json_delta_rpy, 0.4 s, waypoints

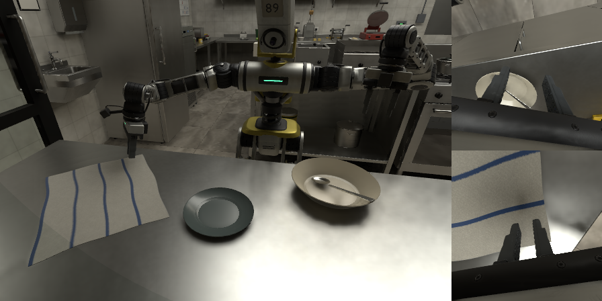R 490 -448 35, 15 -19 -97, -76 -65 0, 20. L 343 326 185, 15 -7 -99, 42 91 0, 52. Camera 1146 39 453, -85 -20 -48, -22 98 -1

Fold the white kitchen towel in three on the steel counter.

{"right": {"position": {"x": -0.2, "y": -0.3, "z": -23.5}, "rotation": {"roll": 0.0, "pitch": -0.1, "yaw": 0.0}}, "left": {"position": {"x": 0.0, "y": 0.1, "z": -0.1}}}
